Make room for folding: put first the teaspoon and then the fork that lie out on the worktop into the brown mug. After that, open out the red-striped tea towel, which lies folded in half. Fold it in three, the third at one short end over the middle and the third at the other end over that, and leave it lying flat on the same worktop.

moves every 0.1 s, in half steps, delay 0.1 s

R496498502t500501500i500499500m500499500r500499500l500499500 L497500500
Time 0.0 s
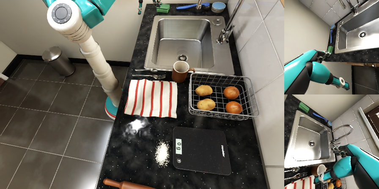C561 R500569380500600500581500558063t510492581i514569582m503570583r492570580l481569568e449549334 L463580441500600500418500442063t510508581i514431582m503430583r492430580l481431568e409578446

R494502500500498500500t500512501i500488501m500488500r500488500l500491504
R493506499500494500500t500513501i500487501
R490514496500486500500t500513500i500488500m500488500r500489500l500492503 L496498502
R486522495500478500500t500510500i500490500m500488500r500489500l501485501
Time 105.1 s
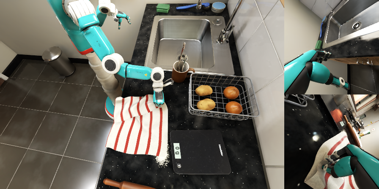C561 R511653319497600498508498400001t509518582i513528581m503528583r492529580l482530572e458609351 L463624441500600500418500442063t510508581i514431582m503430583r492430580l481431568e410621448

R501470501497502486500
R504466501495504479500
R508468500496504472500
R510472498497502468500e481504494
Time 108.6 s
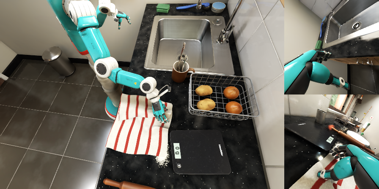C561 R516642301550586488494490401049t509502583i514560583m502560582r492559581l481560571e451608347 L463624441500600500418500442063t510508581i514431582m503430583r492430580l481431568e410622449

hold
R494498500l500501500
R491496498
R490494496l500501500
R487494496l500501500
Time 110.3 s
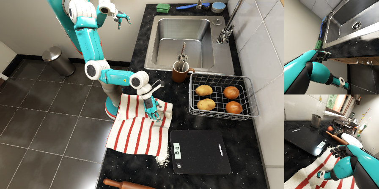C561 R508627299550586488494489401050t509501582i514561583m502561583r492561581l482562571e442606342 L463624441500600500418500442063t510508581i514431582m503430583r492430580l481431568e410621449

hold
hold
R497498500
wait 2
R497500503499496501500
R497500506497490503500
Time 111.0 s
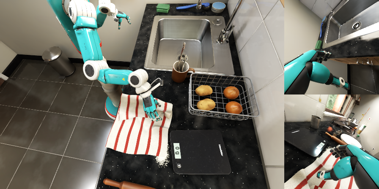C561 R508626299550586488495489401050t509501582i514561583m502561583r492561581l482562571e441606342 L463624441500600500418500442063t510508581i514431582m503430583r492430580l481431568e410621449

R496502510495482506500
R495502512495476509500
R495502514493470510500
R496504516493468510500
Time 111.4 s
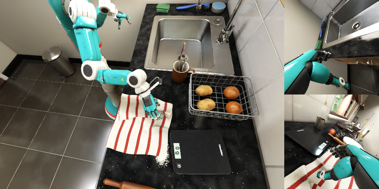C561 R507627300547588491507486401050t509501582i514561583m502561583r492561581l482562571e439605341 L463624441500600500418500442063t510508581i514431582m503430583r492430580l481431568e410621449

R497504519493466513500
R497504519493464513500
R497504519492464512500
R497506519492466512500
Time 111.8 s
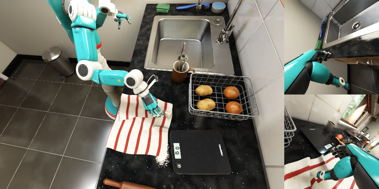C561 R507628304540592498535483408050t509501582i514561583m502561583r492561581l482562571e435602339 L463624441500600500418500442063t510508581i514431582m503430583r492430580l481431568e410621449

R497506519493466513500
R497504519493466513500
R495504517492466512500
R497504519492466512500
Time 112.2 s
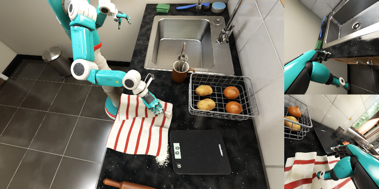C561 R507630308531595502558483421050t509501582i514561583m502561583r492561581l482562571e432598336 L463624441500600500418500442063t510508581i514431582m503430583r492430580l481431568e410621449

R498504517493466513500e500486492
R498506517493466513500e504494496
R499508516492464512500e507500498
R502512515492464512500e511500500
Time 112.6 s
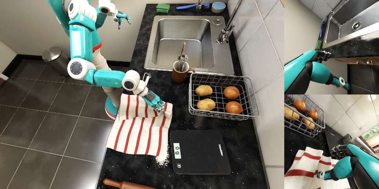C561 R506631312522598503578485439050t509501582i514561583m502561583r492561581l482562571e433597335 L463624441500600500418500442063t510508581i514431582m503430583r492430580l481431568e410622449

R505516513493466513500e517500499
R506520511493466513500
R507522510492466512500
R507522510492466512500
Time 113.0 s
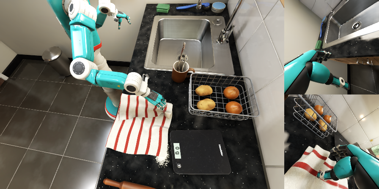C561 R508635314512599502592490461050t509501582i514561583m502561583r492561581l482562571e436596334 L463624441500600500418500442063t510508581i514431582m503430583r492430580l481431568e411622449

R506522508493470510500
R505522507496476507500
R502522507497484506500
R499522504497490503500
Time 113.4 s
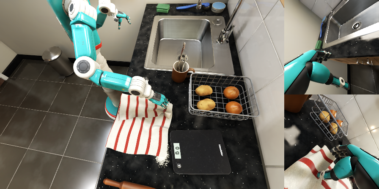C561 R509640316505600500598495480050t509501582i514561583m502561583r492561581l482562571e441595334 L463624441500600500418500442063t510508581i514431582m503430583r492430580l481431568e410622449

R497520503499496501500
R499520501
R499520501
R497520503
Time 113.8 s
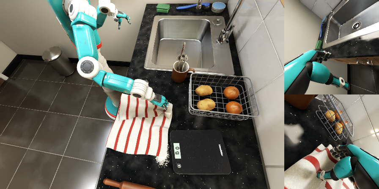C561 R510645316504600499599496483050t509501582i514561583m502561583r492561581l482562571e442597335 L463624441500600500418500442063t510508581i514431582m503430583r492430580l481431568e410622449

R496520502
R496520502
R497518500
R497516500t501504500i500498500m500498500r500495500l500495501
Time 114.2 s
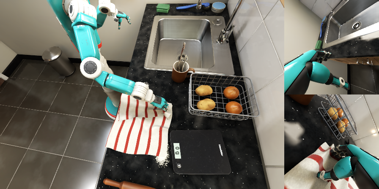C561 R510650316504600499598496483050t509501582i514561583m502561583r492561581l482562571e444599337 L463624441500600500418500442063t510508581i514431582m503430583r492430580l481431568e410622449

R497512500t501512500i500494500m500496500
R497506503t500498500i500501500m501500500r500500499l500499500
R497502503t500496500i500502500m500501500r500503500l500504499
R496500502m500502500
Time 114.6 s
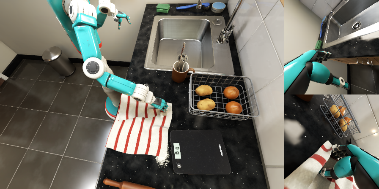C561 R510652316504600499598496483044t510506583i514559583m503559583r492558580l482559572e445600337 L463624441500600500418500442063t510508581i514431582m503430583r492430580l481431568e410622449

Rt500497499i500502500
hold
hold
hold
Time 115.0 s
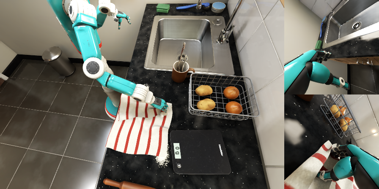C561 R510653316504600499598496483050t510501582i514562583m503561583r492561581l482562571e445600337 L463624441500600500418500442063t510508581i514431582m503430583r492430580l481431568e410622449

hold
R497492500
R497486500
R496476502i500499499
R494468503i500499500
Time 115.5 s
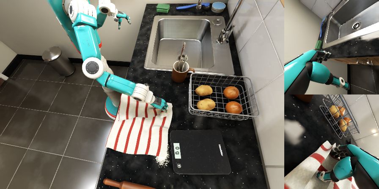C561 R510651316504600499598496483051t510501582i514562583m503561583r492561581l482562571e444599337 L463624441500600500418500442063t510508581i514431582m503430583r492430580l481431568e410622449

R490458502
R485452502
R477452501
R475456501e473496497
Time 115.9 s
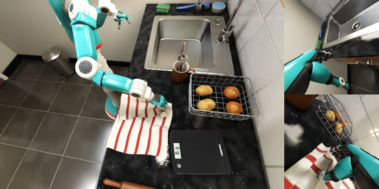C561 R507641316504600499598496483050t510501582i514561583m503561583r492561581l482562571e438595334 L463624441500600500418500442063t510508581i514431582m503430583r492430580l481431568e410622449

R480466501e480506504
R485478502e489506503
R492488500e496502502
hold
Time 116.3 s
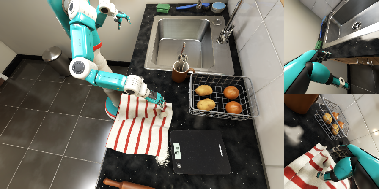C561 R504636316504600499598496483050t510501582i514561583m503561583r492561581l482562571e435595334 L463624441500600500418500442063t510508581i514431582m503430583r492430580l481431568e410621449

hold
hold
R493504505500502500500t500491499i500509499m500509500r500509500l500507497
R491510510499506499500
R487520518497512500500
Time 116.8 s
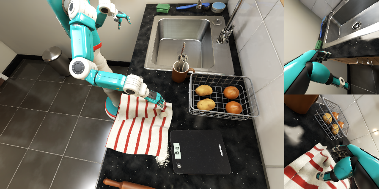C561 R504637316504600499598496481063t510495581i514568582m503567583r492568581l482567569e434596335 L463624441500600500418500442063t510508581i514431582m503430583r492430580l481431568e410621449

R483526522496516502500
R485528522496514502500
R491526522497510500500
R495524520
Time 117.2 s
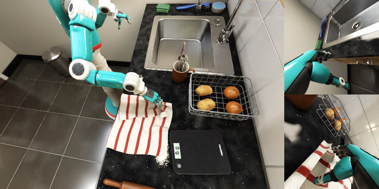C561 R501643320503600496596496473063t510492581i514570582m503569583r492570581l482569568e432600337 L463624441500600500418500442063t510508581i514431582m503430583r492430580l481431568e410621449

R499522518
R499520516
R499520516
R499518516
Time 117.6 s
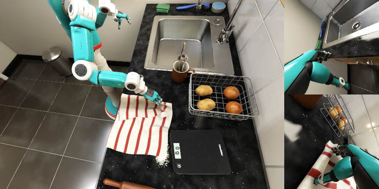C561 R502648324503600496596496471063t510492581i514570582m503569583r492570581l482569568e432604340 L463624441500600500418500442063t510508581i514431582m503430583r492430580l481431568e410621449

R501518514
R498518511
R498516509
R499512504
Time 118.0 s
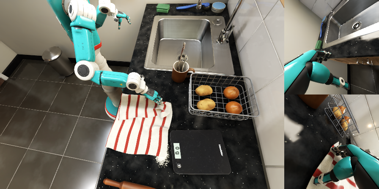C561 R502652327503600496596496472063t510492581i514570582m503569583r492570581l482569568e432606342 L463624441500600500418500442063t510508581i514431582m503430583r492430580l481431568e410621449

R499508501
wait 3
Rr500500499
hold
R497498503
R498498509m499501499
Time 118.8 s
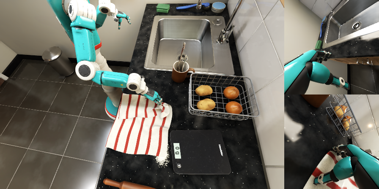C561 R502653327503600496596496472063t510492581i514570582m503570583r492570580l482569568e432606342 L463624441500600500418500442063t510508581i514431582m503430583r492430580l481431568e410621449

R499498518r500500501
R501498525m499500500
R501498531
R503498535
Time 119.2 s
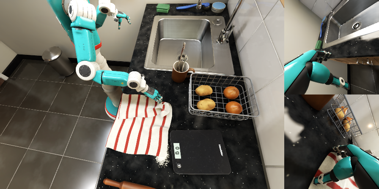C561 R503653331503600495596496471063t510492581i514570582m502570582r491571580l482569568e432608344 L463624441500600500418500442063t510508581i514431582m503430583r492430580l481431568e410621449

R502500537
R502500537
R502498537
R503498535r501499500
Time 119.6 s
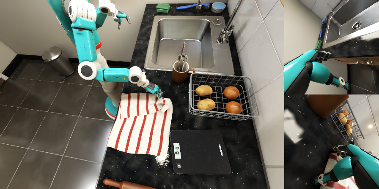C561 R503653338503600495596496471063t510492581i514570582m502570583r491571580l482569568e432611347 L463624441500600500418500442063t510508581i514431582m503430583r492430580l481431568e410621449

R501500531
R501498525
R501492517
R498484509m501500500r502500500
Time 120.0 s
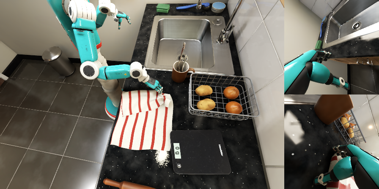C561 R504653344503600495596496471063t510492581i514570582m502570583r491570580l482569568e433613349 L463624441500600500418500442063t510508581i514431582m503430583r492430580l481431568e410621448

R496472502
R496458499
R496448496r499500500
R495442493
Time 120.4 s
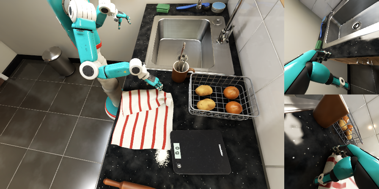C561 R504646344503600496596496471063t510492581i514570582m503570583r493570580l482569568e432611347 L463624441500600500418500442063t510508581i514431582m503430583r492430580l481431568e410621448

R495448493m499500500
R495460493
R496476496
R497488497
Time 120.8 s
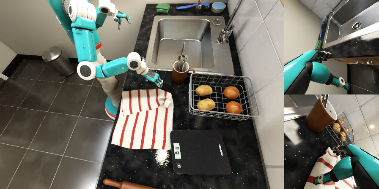C561 R504637343503600496596496472063t510492581i514570582m502570583r492570580l482569568e432609344 L463624441500600500418500442063t510508581i514431582m503430583r492430580l481431568e410621449

R497496500
hold
hold
hold
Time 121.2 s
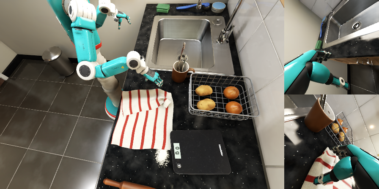C561 R504636343503600496596496472063t510492581i514570582m502570583r492570580l482569568e432608344 L463624441500600500418500442063t510508581i514431582m503430583r492430580l481431568e410621449

R502498491500504497500t500507502i500498501m500499500r500496500l500497501
R509500481498508496500t500517503i500493502m500496501
R517502467498514490500t500507502i500497501m500499500l500498501
R525504452498520487500t500513501i500494501m500496500
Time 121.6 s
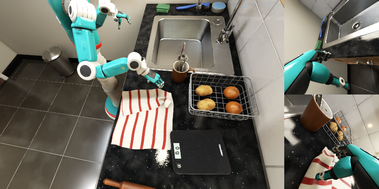C561 R506637339506600495594493466054t510503583i514565583m502567583r492566580l482566569e434609344 L463624441500600500418500442063t510508581i514431582m503430583r492430580l481431568e410621449

R531504439498526485500t500493498i500501499m500499499
R535506432499530483500t500502500i500498500m500499500
R533506435498528485500t500491499i500503499l500499501
R530504444497524486500
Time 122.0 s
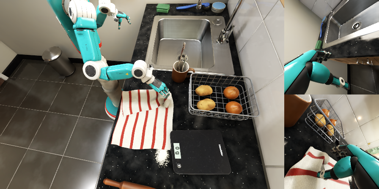C561 R514638325515599492584483449054t510502583i514564583m502566583r492566580l482566569e440610346 L463624441500600500418500442063t510508581i514431582m503430583r492430580l481431568e410621449

R521502459497518489500l500500501
R512500475498512493500
R502498489
R498498496500502497500
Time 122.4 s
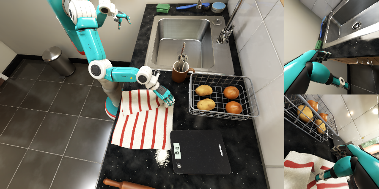C561 R518639319520597489578478441060t510496582i514566583m502566583r492566580l482564570e444610347 L463624441500600500418500442063t510508581i514431582m503430583r492430580l481431568e410621449

R497498500
hold
hold
R499500501500494503500
R499504501502490507500
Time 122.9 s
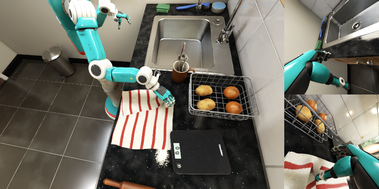C561 R518639319520597489578477441060t510496582i514566583m502566583r492566580l482565570e444610347 L463624441500600500418500442063t510508581i514431582m503430583r492430580l481431568e410621449

R499508501505484515500
R500510503506476520500
R502512504507472522500
R500514506507472522500
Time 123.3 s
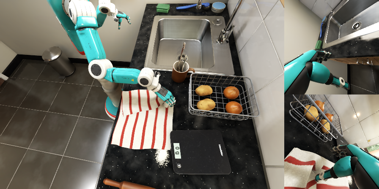C561 R518641319512599494586487450060t510496582i514566583m502566583r492566580l482565570e446607344 L463624441500600500418500442063t510508581i514431582m503430583r492430580l481431568e410621449

R500514506506476520500
R500516506506478517500
R499518504503486511500
R499520501500492506500
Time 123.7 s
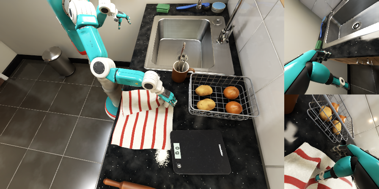C561 R519645321497600499595503468060t510496582i514566583m502566583r492566580l482565570e452602342 L463624441500600500418500442063t510508581i514431582m503430583r492430580l481431568e410621449

R497522500
R496522502
R496518502
R496510502
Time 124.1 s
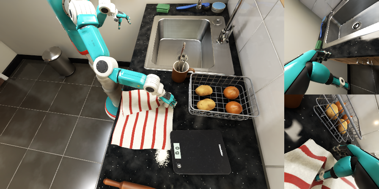C561 R519650321495600499595505470060t510496582i514566583m502566583r492566580l482565570e454603343 L463624441500600500418500442063t510508581i514431582m503430583r492430580l481431568e410621449

R496504502
hold
hold
hold
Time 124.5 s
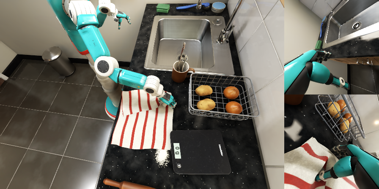C561 R518651321495600499595505470060t510496582i514566583m502566583r492566580l482565570e454603343 L463624441500600500418500442063t510508581i514431582m503430583r492430580l481431568e410621449

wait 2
Ri500499500m500499500r500499500l500499500
R499498501t500503500i500494500m500496500r500495500l500495502
hold
Rt500503500i500495500m500495500r500495500l500495501
Rt500503500i500495500m500495500r500495500l500496500
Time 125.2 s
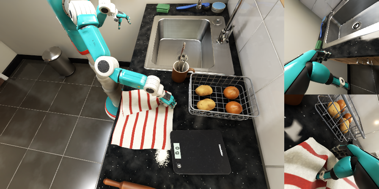C561 R519651321495600499595505470052t510499582i514560583m502562583r492561580l482558572e454603343 L463624441500600500418500442063t510508581i514431582m503430583r492430580l481431568e410621449

Rt500503500i500494500m500495500r500495500l500496500
Rt500503500i500495500m500495500r500495500l499499499
Rt500503500i500495500m500495500r500495500l499501499
Ri500495500m500495500r500495500l499502498
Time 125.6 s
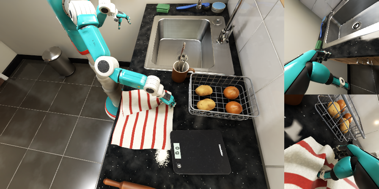C561 R519651321495600499595505470043t510502583i514555583m502557583r492556580l483552574e454603343 L463624441500600500418500442063t510508581i514431582m503430583r492430580l481431568e410621449

Rt500503500i500495500m500495500r500495500
Ri500495500m500495500r500495500l500503499
Rt500503500i500495500m500495500r500495500l500506499
Rt500503500i500495500m500495500r500495500
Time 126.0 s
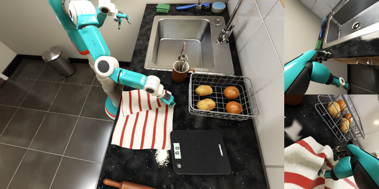C561 R519651321495600499595505470034t510505583i513548583m502550583r492549580l482557572e454603343 L463624441500600500418500442063t510508581i514431582m503430583r492430580l481431568e410621449

Ri500495500m500494500r500495500
Rt500504500i500495500m500494500r500495500
Ri500495500m500494500r500495500
Rt500504500i500495500m500494500r500495500
